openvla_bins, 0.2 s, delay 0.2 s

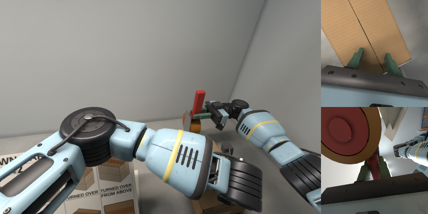R 145 31 530, -98 10 -15, 18 57 -80, 22. L 194 255 411, 20 52 83, 89 26 -38, 55. Base. Head 0 34. Camera 1362, 0 -83 -56

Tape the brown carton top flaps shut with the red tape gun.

128 124 125 128 128 128 0 128 128 128 128 128 128 128 128 128 128 128 128
